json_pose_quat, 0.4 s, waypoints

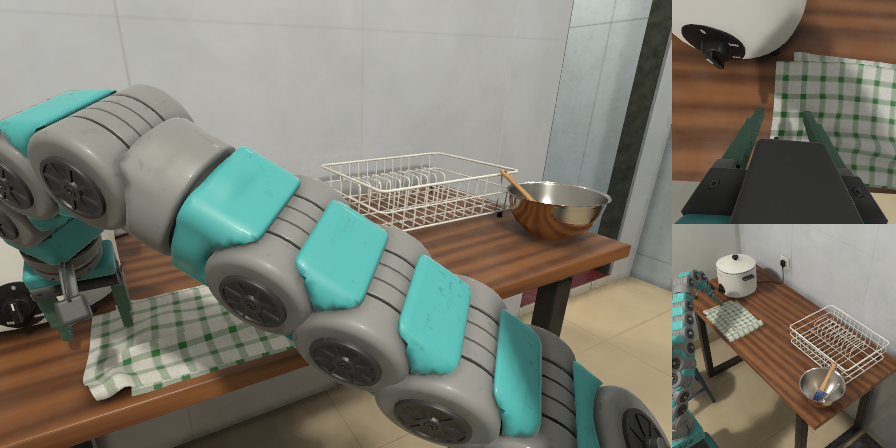R 595 432 44, 46 0 -89, 0 -100 0, 58. Camera 61 345 341, 84 -42 -34, -45 -89 -1
{"arm": {"position": [0.595, 0.432, 0.044], "rotation": [0.002, -0.971, 0.000, -0.238], "gripper": 0.058}}

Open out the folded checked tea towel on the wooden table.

{"arm": {"position": [0.597, 0.430, 0.016], "rotation": [-0.024, -0.973, 0.002, -0.230], "gripper": 0.046}}
